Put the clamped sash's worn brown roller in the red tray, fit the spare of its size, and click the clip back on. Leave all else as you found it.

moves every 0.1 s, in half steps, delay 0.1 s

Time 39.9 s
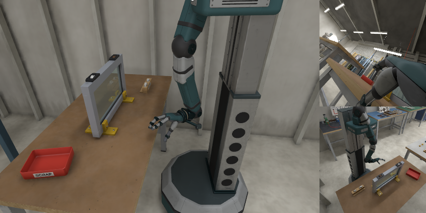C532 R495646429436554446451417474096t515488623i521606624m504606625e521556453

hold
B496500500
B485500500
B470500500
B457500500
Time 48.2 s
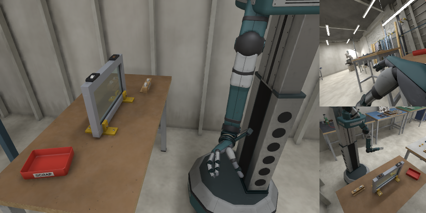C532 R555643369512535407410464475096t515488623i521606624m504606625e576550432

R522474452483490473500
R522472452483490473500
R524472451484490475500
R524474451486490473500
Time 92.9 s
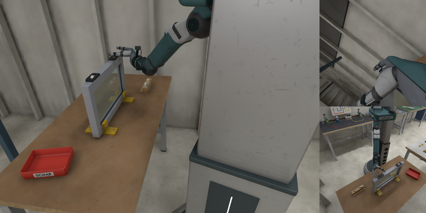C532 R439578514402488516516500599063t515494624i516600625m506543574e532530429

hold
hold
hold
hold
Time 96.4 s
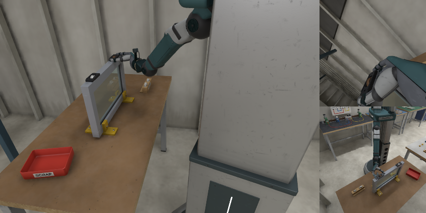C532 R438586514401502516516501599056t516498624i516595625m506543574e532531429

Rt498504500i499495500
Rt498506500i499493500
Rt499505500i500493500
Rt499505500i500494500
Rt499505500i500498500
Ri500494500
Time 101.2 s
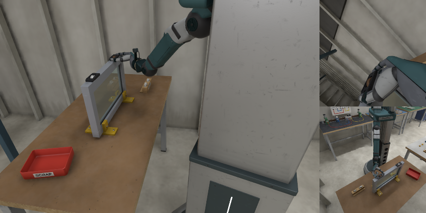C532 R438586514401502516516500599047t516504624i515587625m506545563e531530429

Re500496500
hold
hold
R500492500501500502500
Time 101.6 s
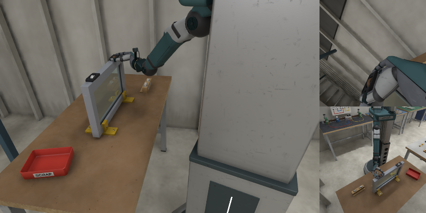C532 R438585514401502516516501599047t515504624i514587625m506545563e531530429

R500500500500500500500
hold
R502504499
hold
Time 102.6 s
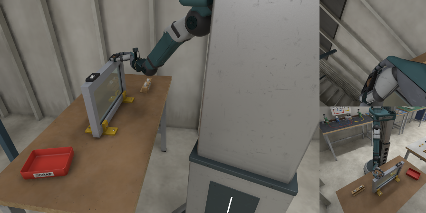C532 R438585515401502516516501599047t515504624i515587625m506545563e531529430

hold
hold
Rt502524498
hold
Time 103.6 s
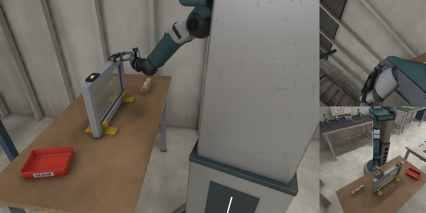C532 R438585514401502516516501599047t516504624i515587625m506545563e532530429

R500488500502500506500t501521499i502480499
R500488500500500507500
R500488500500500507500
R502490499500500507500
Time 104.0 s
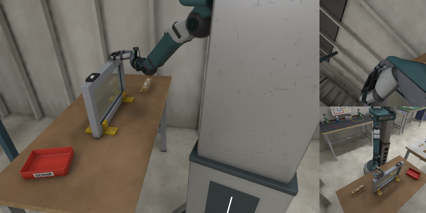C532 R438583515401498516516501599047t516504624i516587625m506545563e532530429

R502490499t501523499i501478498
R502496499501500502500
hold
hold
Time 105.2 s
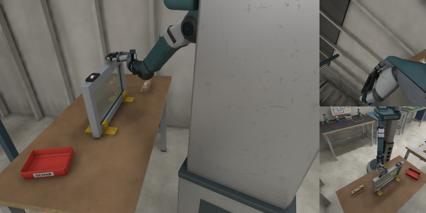C532 R437581504402494520520501598047t515504624i515587625m506545563e525531412

B462501486
B477500492
hold
hold
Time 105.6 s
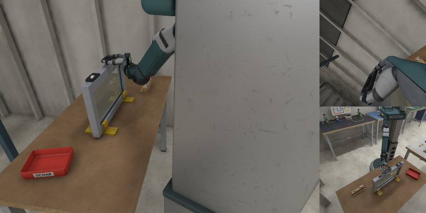C532 R434581493403494525525501597047t515504624i515587625m506545563e519530399

hold
hold
hold
hold
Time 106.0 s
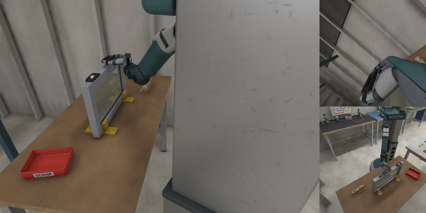C532 R434581493403494525525501597047t515504624i515587625m506545563e519530399

hold
hold
Rt502523499i501477498
hold
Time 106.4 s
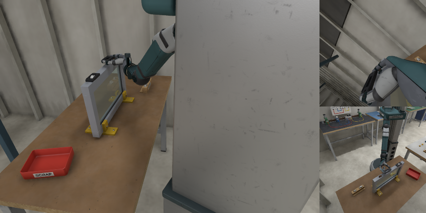C532 R434581493403494525525501597047t515504624i515587625m506545563e519530399

hold
hold
hold
hold
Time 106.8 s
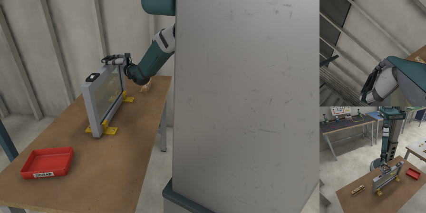C532 R434581493403494525525501597047t516504624i514587625m506545563e519530399

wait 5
Rt500524498
R500502500e500502500
R500512500e500512500
R500524500e500524500
R500528500e502530499
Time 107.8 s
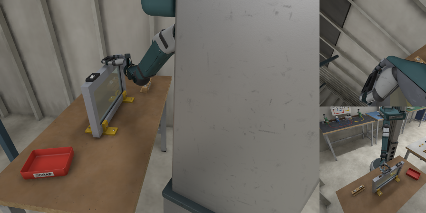C532 R434582493403494525525501597046t516504624i514587625m506545563e519531399

R500500500t501523499i503477498e500500500
Re500486500
hold
hold
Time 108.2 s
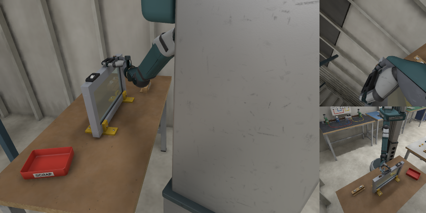C532 R434584493403494525525501597047t516504624i515587625m506545563e519532399

hold
hold
R502502499t500524498i501476498e500504500
R500510500e500510500
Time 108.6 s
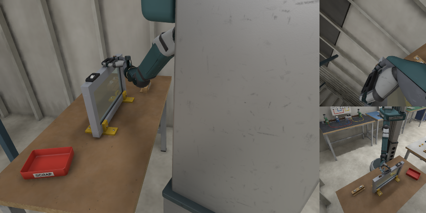C532 R434584493403494525525501597047t516504624i516587625m506545563e519533400

R500516500e500516500
R500510500t502524499e500512500
Re500504500
Rt498524498i502477498
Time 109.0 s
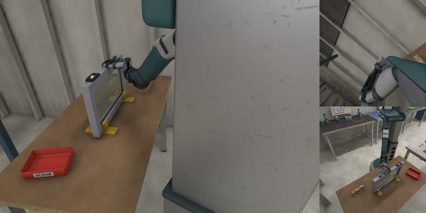C532 R434586493403494525525501597047t517504625i515587625m506545563e519535399

hold
Rt498525498i502475498
Rt499521499i501479498
Rt499509500i500491500
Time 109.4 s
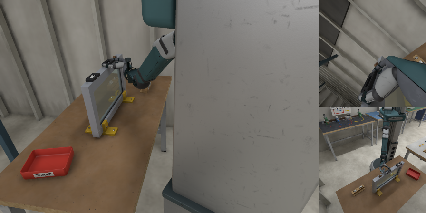C532 R434586493403494525525501597046t518504625i516587625m506545563e519535399

Rt500499500i500501500
Rt500497500i500503500
Rt499495500i500504500
Rt497494500i499507500m500499504
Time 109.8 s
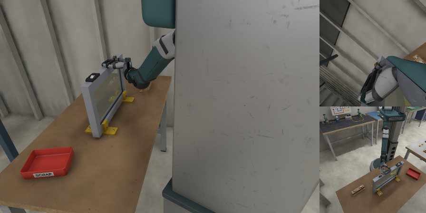C532 R434586493403494525525501597050t519502625i516590625m506545563e519535399

Rt496494500i499507500m500500506
Rt496495499i499506499m500500506
Rt496497499m500500506
Rt497499500i499501500m500499506
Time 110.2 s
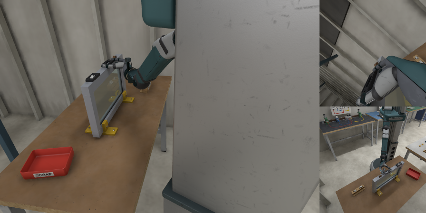C532 R434586493403494525525501597058t517496625i515594626m506544569e519535399

Rt498507501i500494501m500500503
Rt499512501i500490501m500500497
Rt498515501i500487501m500500497
Rt498509500i500493500m500500497
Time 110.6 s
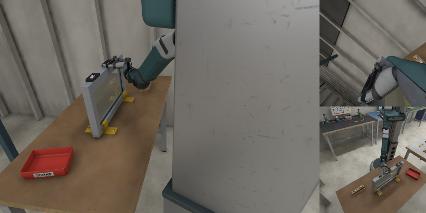C532 R434586493403494525525501597049t518502625i516589626m506544571e519535399

R502496499t498501500i500499500m500500497e500492500
R502484499t498495499i500504499m500500497e500480500
R500474500m500500499e498472501
R500474500m500500502e498474501
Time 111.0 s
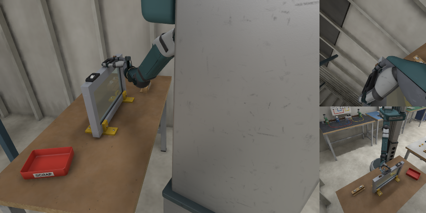C532 R434584493403494525525501597051t516501625i516590626m506544568e519533399

Ri499504500m500500506e500486500
Rm500500506
R500500500i500502500
hold
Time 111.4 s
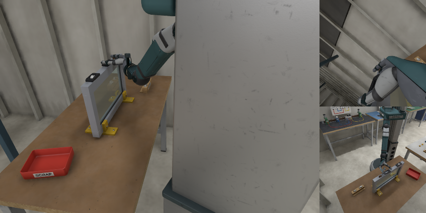C532 R434581494403494525525501597056t515499624i515595626m506543574e519530400

hold
Rt500507500i500494500
Rt500512500i500489500
Rt500512500i500489500
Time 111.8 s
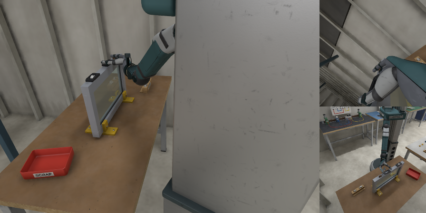C532 R434581493403494525525501597050t516502624i515591626m506544574e519530399

Rt500511500i500489500
Rt500510500i500489500
Rt500510500i500489500
R502500499t500509500
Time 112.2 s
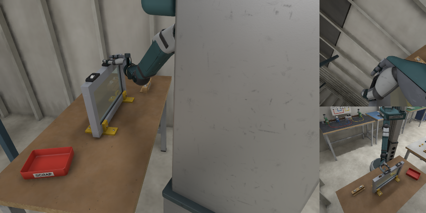C532 R434581493403494525525501597029t515516625i515577626m506544574e519530399

Rt500508500i500494500
Rt500501499i500495499
R500498500t500510497i501485496m500500498
Rt500503499i500495499m500500499
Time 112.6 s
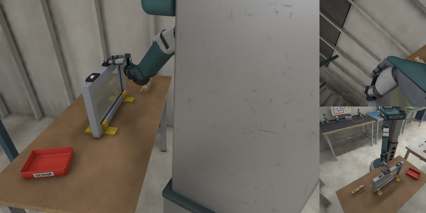C532 R435581493403494525525501597017t515523624i516568625m506544574e520531399

Rt501511498i501491498m500500498
Rt500495502i499506502m500500501
Rt499496502i499507502
hold
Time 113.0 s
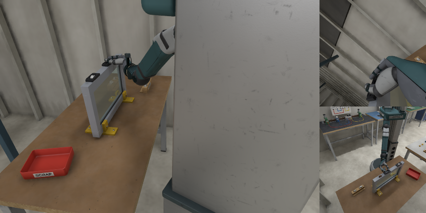C532 R434581493403494525525501597010t516528624i516563624m506543573e520531399

hold
hold
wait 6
R500496500501500502500
R500494500502500503500
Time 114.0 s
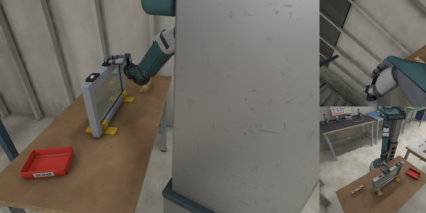C532 R434581493403494525525501597016t515525625i515568626m506544574e520531399

R500500500500500500500
hold
hold
hold
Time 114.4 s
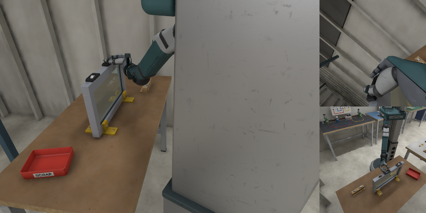C532 R434581493403494525525501597016t515525625i515568626m506544574e519530399

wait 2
R502494499501500502500
R502490499504500505500
hold
R500496500
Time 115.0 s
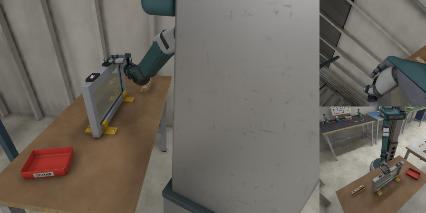C532 R435580493403493525525500597016t515525625i515568626m506544574e519530399

hold
hold
hold
hold
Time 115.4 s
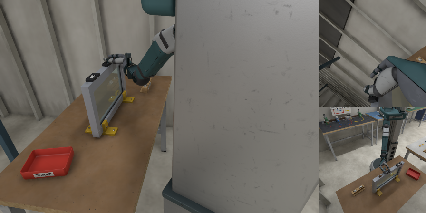C532 R435580493404492525525500597016t515525625i515568626m506544574e519530399

B504500501
B515500506
B530500513
B544501520
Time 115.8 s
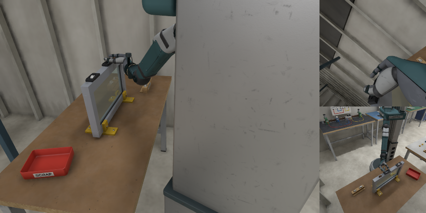C532 R435579494404492525525500597016t515525625i515568626m506544574e521530401

B553501523
R498500501 B556501523
B553501522
B545501519
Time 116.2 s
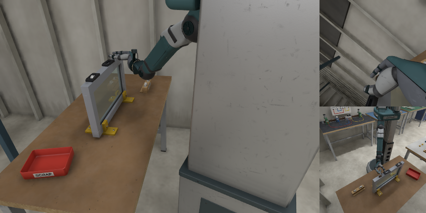C532 R438580507402491520520500598016t515525625i515568626m506544574e528530418

R500500497 B532501514
R500500497 B516501507
hold
hold
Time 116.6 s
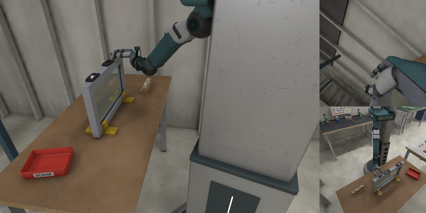C532 R439580515402492515515500599016t515525625i515568626m506544574e532530429

hold
hold
hold
hold
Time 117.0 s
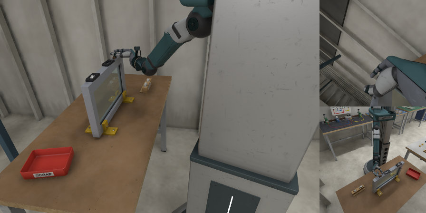C532 R439580514402491515515500599016t515525625i515568626m506544574e532530429

hold
hold
B500500500
hold
